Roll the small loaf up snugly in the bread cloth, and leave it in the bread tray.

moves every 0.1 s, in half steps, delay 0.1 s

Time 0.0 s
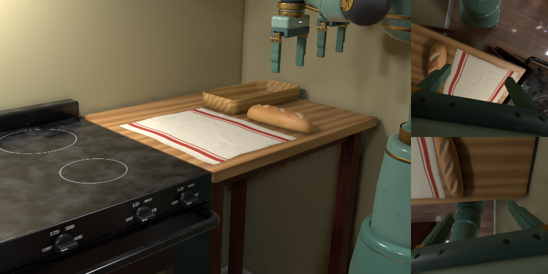C519 R596571644501600501562499578110e655525606 L554570588498600499439498421110e580523521

hold
B502501500
B506504500
B511508500
B517511500
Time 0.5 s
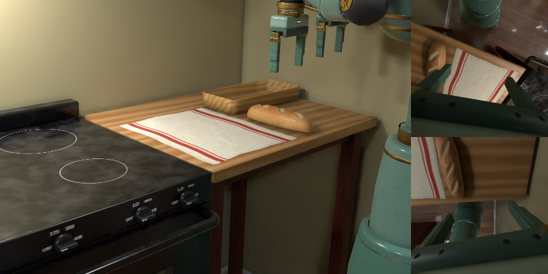C519 R594571644501600501562499578110e654525606 L553570588498600499439498421110e579523521

B522514500
R496500501 B526517500
B528519500
B529520500
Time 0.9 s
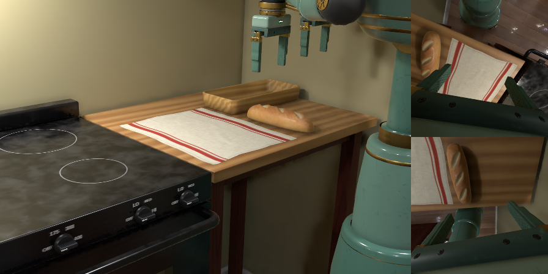C519 R582571645501600501562499578110e644525607 L541571590498600499439498421110e568523522

B529520500
B529519500
B526517500
B522515500
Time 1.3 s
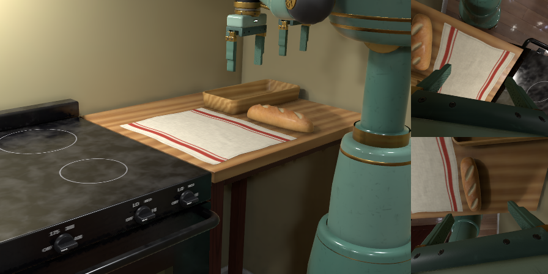C519 R567571646501600501562499578110e629525608 L526571591499600499439498421110e553523523

L504498499 B517512500
B511507500
B506503500
hold
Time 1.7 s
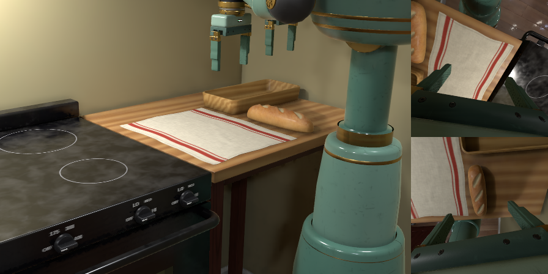C519 R559571646501600501562499578110e620525608 L518571591499600499439498421110e545523524

hold
hold
hold
L500500498500502500495
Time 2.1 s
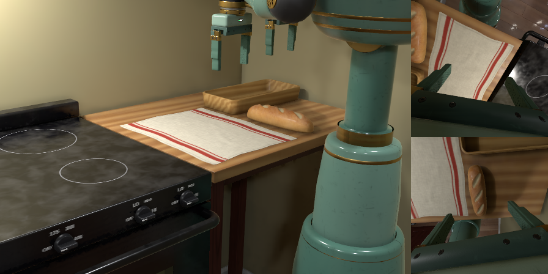C519 R560571647501600501562499578110e619525609 L519570591498600499439498421110e544523524

L500500498500504500491
R502500500 L501498496500508500500
L501496494500510500495
R502500498 L501496492500514500500
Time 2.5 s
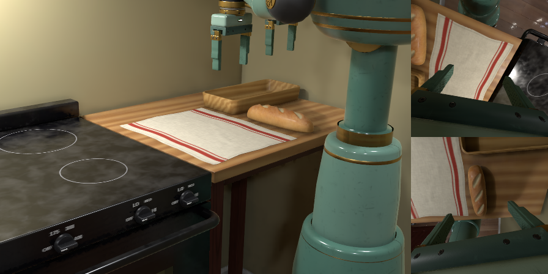C519 R560571647501600501562499578110e620525609 L519570591499600499436498423096e544524523

R502500498500502500500 L501496492500518500496
R501500496 L501494492500522500500
R503500495500502500500 L501494492500524500495
L500494490500526500500
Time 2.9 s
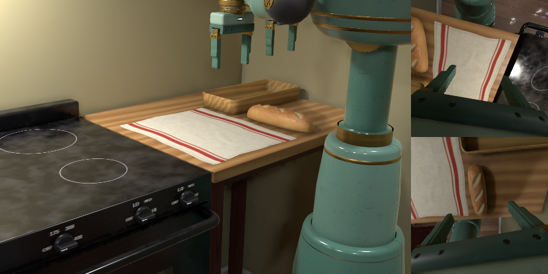C519 R560571646501600501563499578110e620525608 L519569589498600499426498433087e543524521

R502498498500502500500 L500492490500528500496
R501498496 L500492490500530500500
R501500494500502500500 L500492488500532500495
R501500496 L500492488500534500500
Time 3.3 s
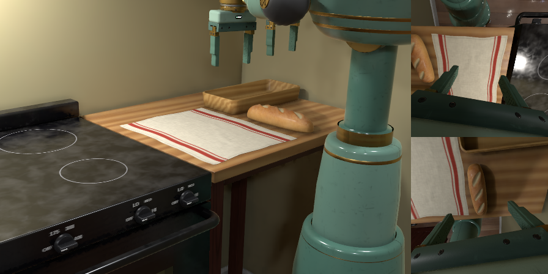C519 R561571645501600501564499577110e620525607 L519568587498600500413498450078e540524519

R501498496500502500500 L500492486500536500496
R503498495 L500492486500536500500
R503500495500502500500 L500492486498536500495
R502500498500502500500 L500492486500538500500
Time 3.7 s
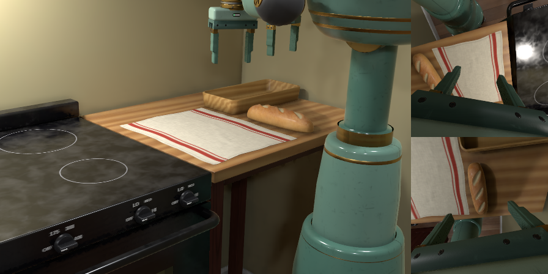C519 R561571644501600501565499576110e620525606 L519566585498600500403498475069e537524515

R502498498500504500500 L500490486500538500495
R501498496 L499490484500538500500
R501498494500502500500 L499492484500538500496
R501498494 L501492484500538498500
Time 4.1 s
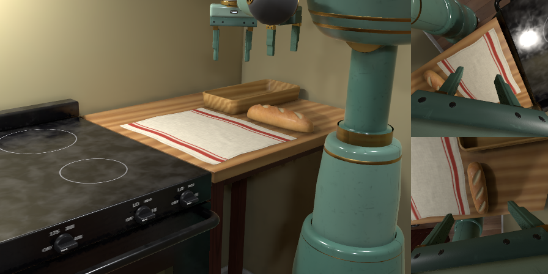C519 R561571644501600501567499575110e620526605 L519564582498600501400498504060e533523511

R501500496500502500500 L502492486498538498495
R501500496 L500492486498536500500
R502500498500502500500 L500492486500536500496
R502498498500502500500 L500492486500534500500
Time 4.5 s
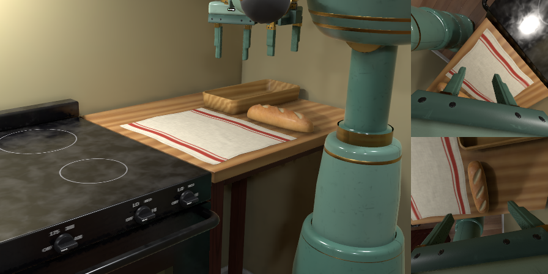C519 R561571643501600500567499574110e621526604 L519563579498600501405498531051e530522508

R501498496500502500500 L500492486500534500495
R501500496500502500500 L500492486500532500500
R502500498500502500500 L502492487500528500496
R502500498 L500494488500526500500
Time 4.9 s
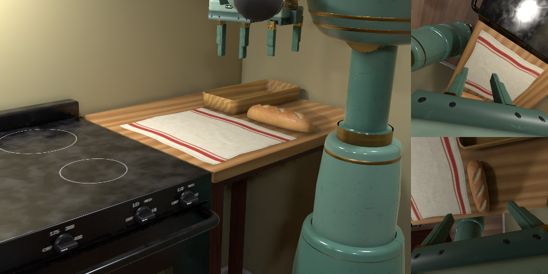C519 R561571642501600501569499573110e621526604 L519561576498600502415498553042e526521505

R502500498500502500500 L500494490500524500495
L501494492500522500500
R500500498 L501496494500520500496
R502500498 L501496494500516498500
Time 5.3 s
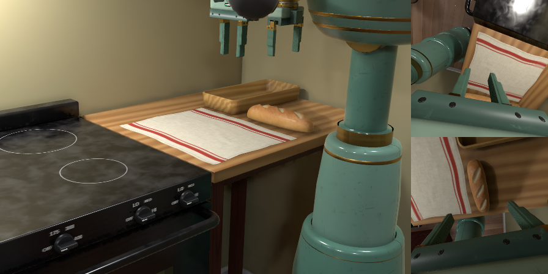C519 R562571642501600501569499572110e621526603 L519560574499600502426498567033e523520502

L499498496500512500495
L500498498500508500500
R502500500500502500500 L500498498500506500500
hold
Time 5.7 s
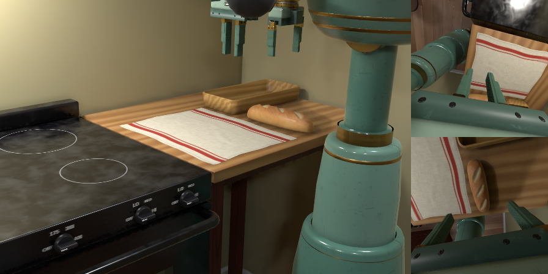C519 R562571642501600501569499572110e621526603 L519560573499600502432498573028e522519501

hold
hold
R500502500 L500502500
R500508500e500510502 L500508500e484502499
R500518500e500522502 L500520500e469506497
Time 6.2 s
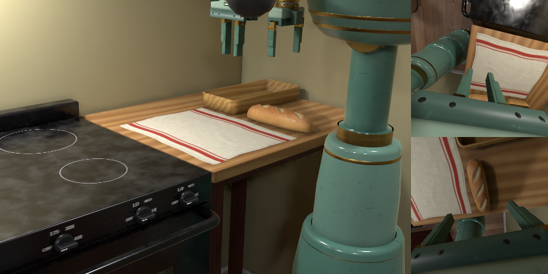C519 R562571641501600500570499571110e621526603 L519560573499600502432498574028e522519501

R500530500e500534500 L500532498e465516498
R500540500e500540500 L500540498e469524497
R500550500e502544502 L500548500e473528499
R500554500e505544503 L500552500e478528500
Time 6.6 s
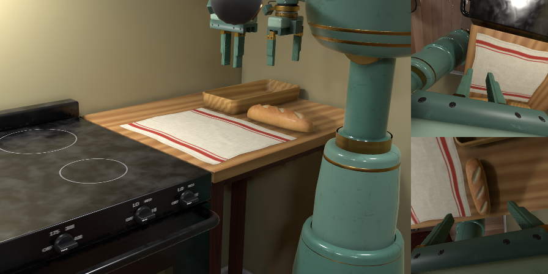C519 R562579642501600501570499571110e621532603 L519567573499600502432498574028e516522500

R502550500e505544503 L500550500e480530499
R502542500e502542500 L500542500e484532501
R500540500e500542500 L500540500e486532500
R500542500e500542500 L502542498e486532500
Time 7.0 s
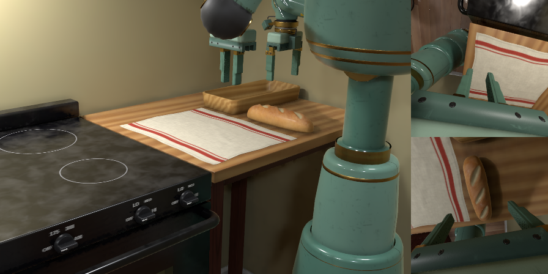C519 R562589642501600500570499571110e622541604 L519578573499600502432498574028e511529500

R500540500e500542500 L502540500e486534500
R500540500e500542500 L500540500e486532502
R500538500e500542498 L500540500e486532502
R500540500e500542498 L500540500e488534502
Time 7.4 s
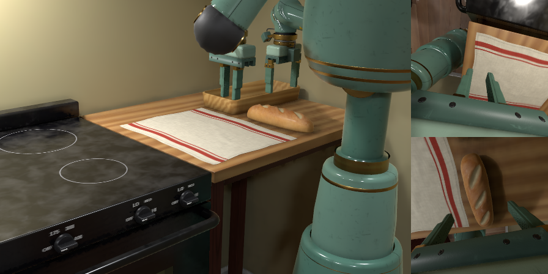C519 R562598642501600500570499571110e622550604 L519587573499600502432498574028e509536501

R500542498e500542500 L500540500e488534502
R502542500e500542500 L500542500e488534502
R502540500e500542500 L500540500e486532502
R500542500e500542500 L500542500e486534502
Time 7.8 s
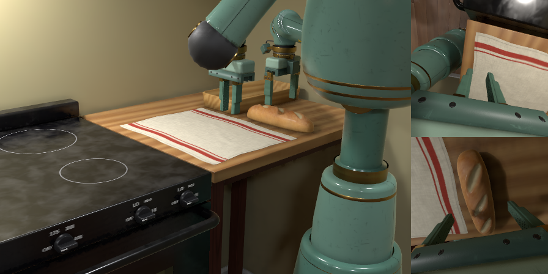C519 R562607642501600500570499571110e622559604 L519596573499600502432498574028e506543501

R500542500e500542500 L502542500e488532502
R500540500e500542500 L500540500e486532502
R500538500e500542498 L500538498e484530503
R500538500e498542498 L500536500e483530505
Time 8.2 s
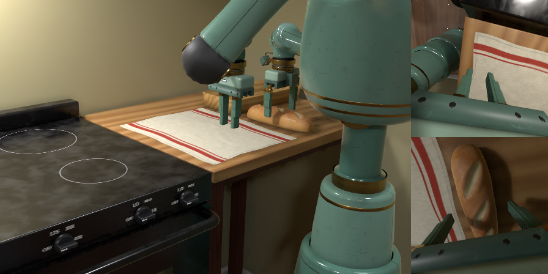C519 R562616642501600501570499571110e622568604 L519605573499600502432498574028e503550501

R502532500e495542495 L500532500e481528505
R500522500e495534495 L500522500e481518505
R500510498e498518498 Le483502505
Re500504500 L500502500
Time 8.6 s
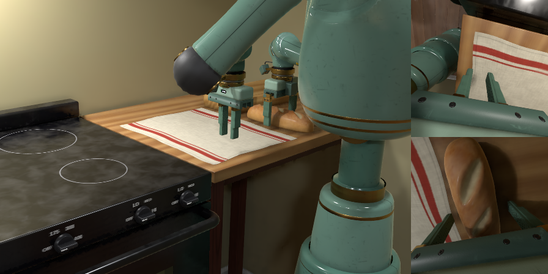C519 R562622642501600501570499571110e621577603 L519610573499600502432498574028e499555502

hold
hold
hold
R500504502500500500497
R501506504
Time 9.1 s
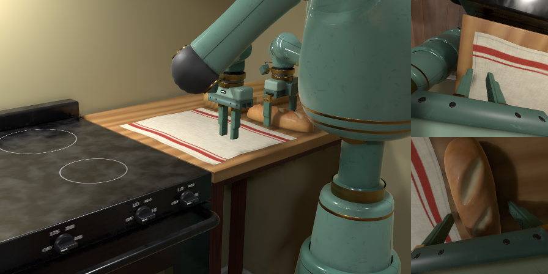C519 R562622641501600501570499571110e621577603 L519611573499600502432498574028e498555503

R501506504500500500497
R500504502500500500497
hold
R500500500500500500497
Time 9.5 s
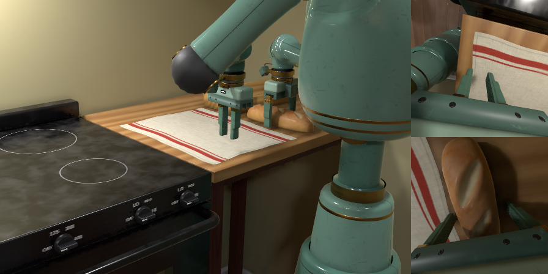C519 R562623642501600500570499571104e621577604 L519611573499600502432498574028e498555503

hold
R500500500500500500497
hold
R500500500500500500497
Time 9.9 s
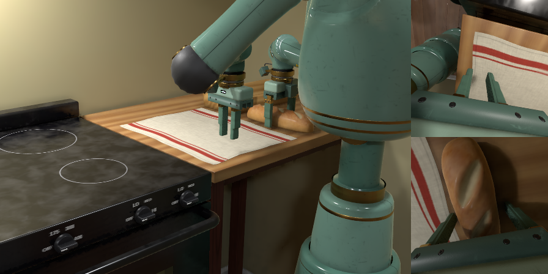C519 R562623642501600500570499571098e621577604 L519611573499600502432498574028e498555503

hold
R500500500500500500497
hold
R500498500500500500497
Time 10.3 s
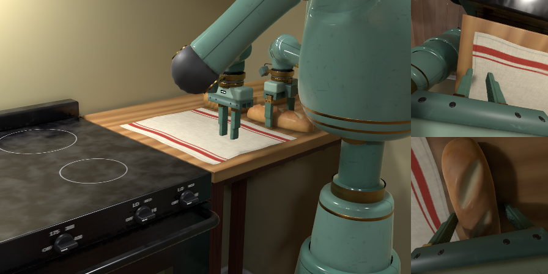C519 R562623642501600500570499571092e621577604 L519611573499600502432498574028e498555503

hold
R500500498500500502497
hold
R502500500500500500497
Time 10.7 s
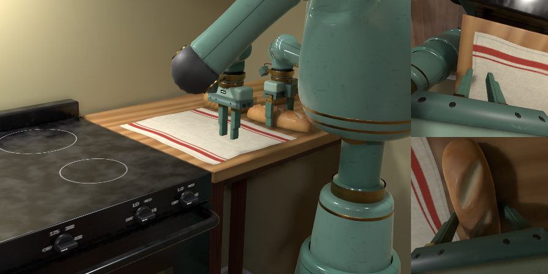C519 R562623642501600500570499571086e621577604 L519611573499600502432498574028e498555503

hold
R500500500500500500497
hold
R500500500500500500497
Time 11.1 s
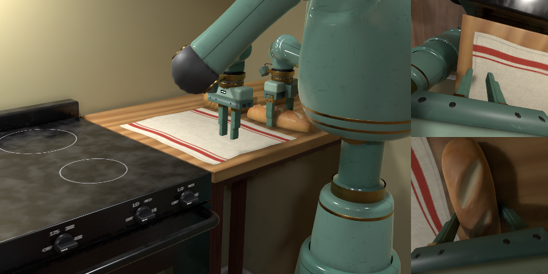C519 R562623642501600500570499571080e622577604 L519611573499600502432498574028e498555503

hold
R502498500500500500497
hold
R500500500500500500497
